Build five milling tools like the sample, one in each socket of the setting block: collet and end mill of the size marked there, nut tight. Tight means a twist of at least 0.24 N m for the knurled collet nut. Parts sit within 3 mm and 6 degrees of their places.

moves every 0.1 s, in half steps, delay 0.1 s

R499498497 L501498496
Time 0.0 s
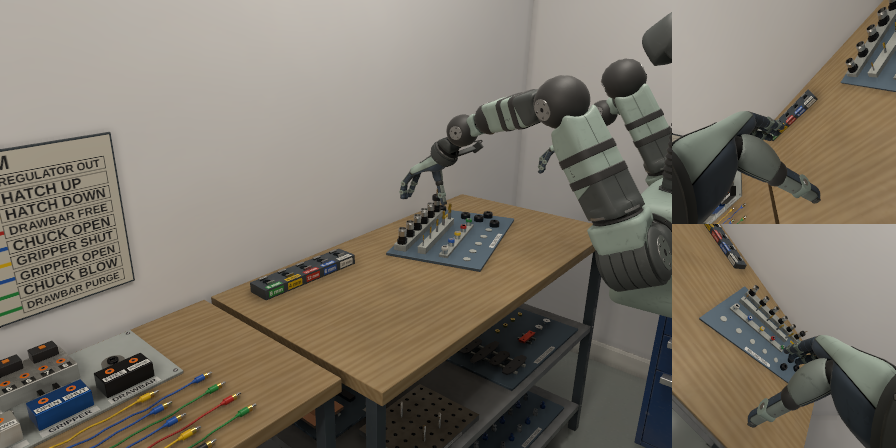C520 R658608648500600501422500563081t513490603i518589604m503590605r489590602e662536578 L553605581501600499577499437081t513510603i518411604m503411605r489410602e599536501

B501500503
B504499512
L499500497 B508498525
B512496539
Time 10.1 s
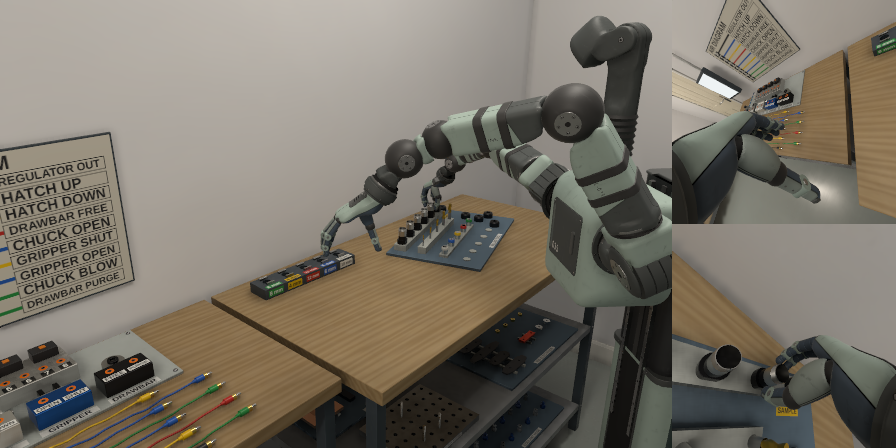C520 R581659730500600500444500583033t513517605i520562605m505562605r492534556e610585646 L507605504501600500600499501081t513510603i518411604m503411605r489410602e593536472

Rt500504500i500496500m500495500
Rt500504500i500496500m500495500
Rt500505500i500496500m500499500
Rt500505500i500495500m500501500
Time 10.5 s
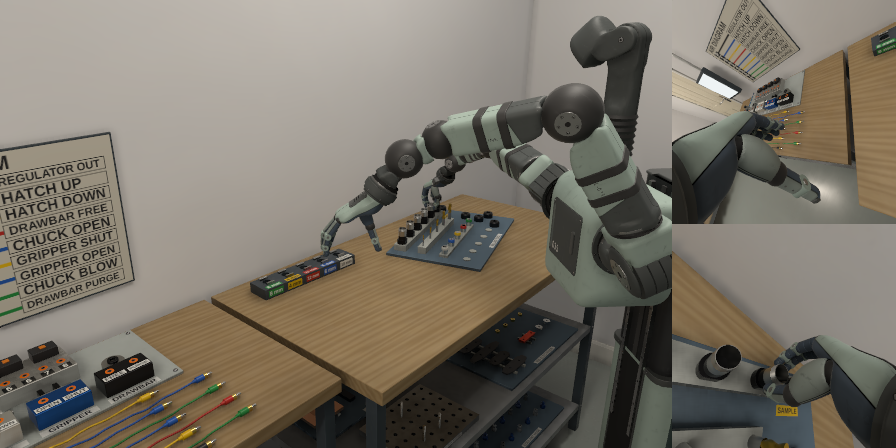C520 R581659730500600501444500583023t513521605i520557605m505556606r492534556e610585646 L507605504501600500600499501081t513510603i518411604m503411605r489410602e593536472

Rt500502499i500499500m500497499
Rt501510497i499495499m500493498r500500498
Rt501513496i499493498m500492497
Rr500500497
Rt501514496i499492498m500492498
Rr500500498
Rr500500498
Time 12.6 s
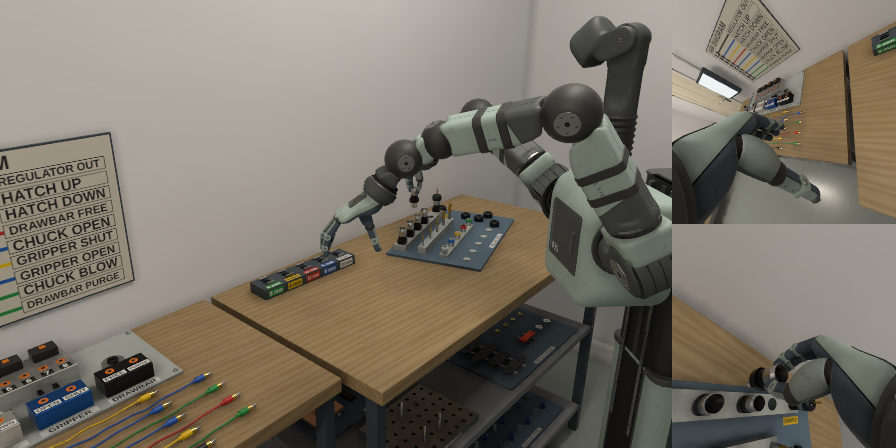C520 R561639711500600500452500588018t514525604i520555605m505554605r491536547e592562628 L507605504501600500600499501081t513510603i518411604m503411605r489410602e593536472

R409508406500512500500
R408510407500512500500
R408510407500512500500
R408512407500510500500
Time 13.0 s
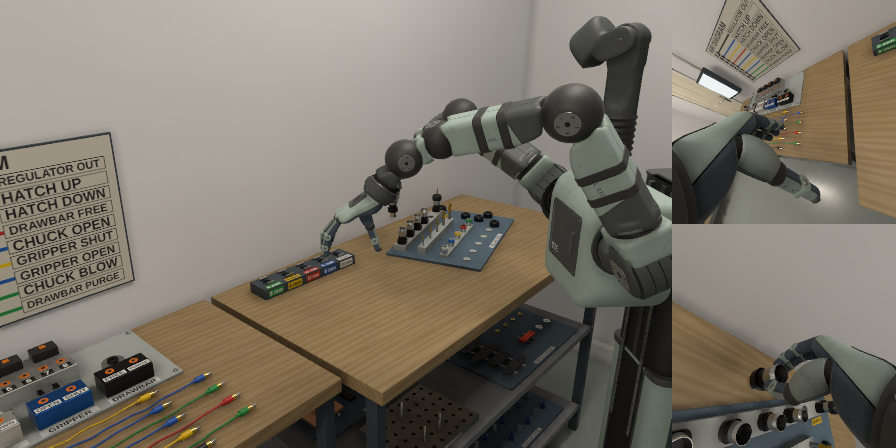C520 R541641691501600500459500591018t514525604i520555605m505554605r491536547e578561611 L507605504501600500600499501081t513510603i518411604m503411605r489410602e593536472

R406512406501510498500
R406512406501512498500t500519494m500491496
R408510407500512500500
R409512408500510500500
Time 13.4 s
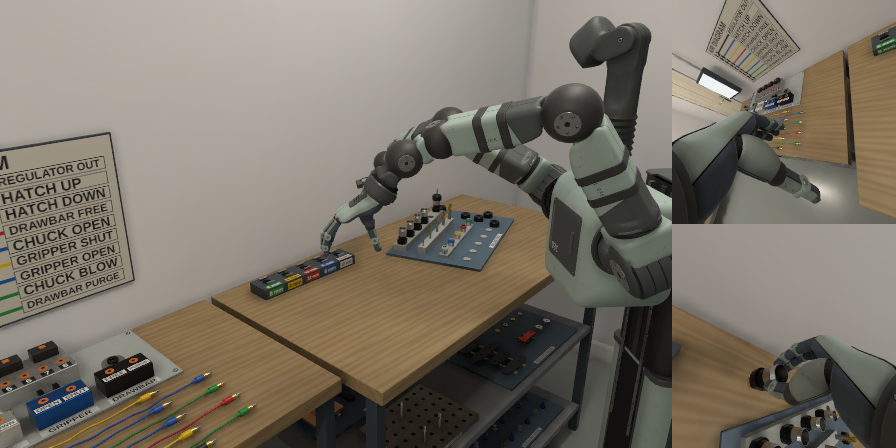C520 R520644672501600500467500594018t514524604i520555605m505554605r491536547e569564597 L507605504501600500600499501081t513510603i518411604m503411605r489410602e594536472

R411512410500510500500
R424514423502510501500
R440516438502508501500
R465520461
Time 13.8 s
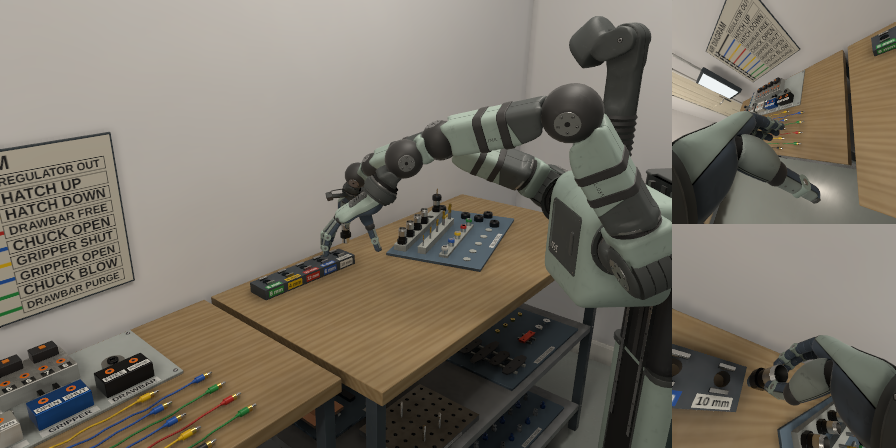C520 R502648654501600500474500597018t513524604i520555605m505554605r491536547e563572588 L507605504501600500600499501081t513510603i518411604m503411605r489410602e594536472

R485520483
R499512494
hold
hold
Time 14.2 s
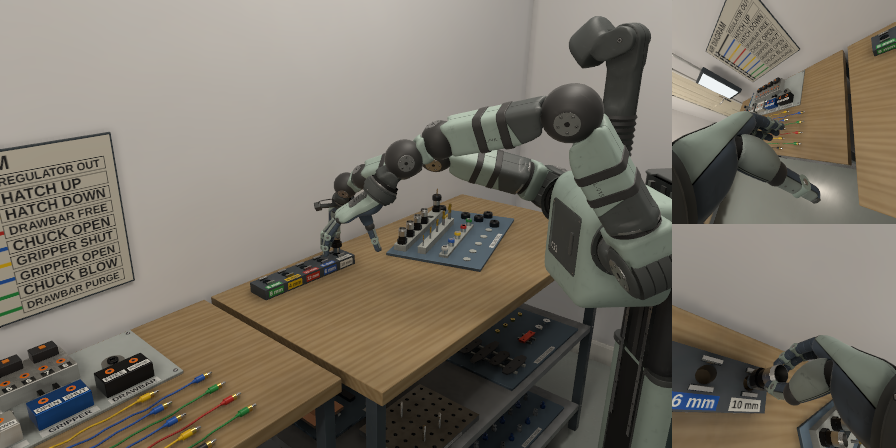C520 R496652649501600500476500597018t513524604i520555605m505554605r491536547e561578587 L507605504501600500600499501081t513510603i518411604m503411605r489410602e594536472

hold
hold
hold
hold
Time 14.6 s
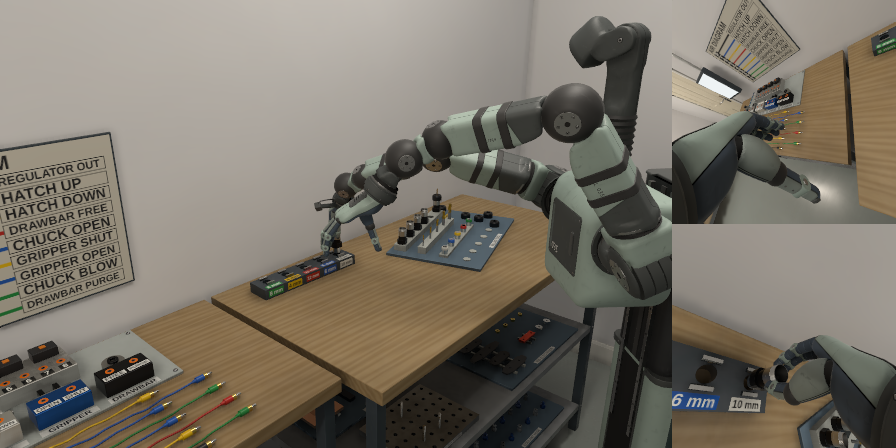C520 R496652649501600500476500597018t513524604i520555605m505554605r491536547e561577587 L507605504501600500600499501081t513510603i518411604m503411605r489410602e594536472

R504496498500502500500
hold
R504500498500498500500
R503508500500492500500
R503516500500492500500
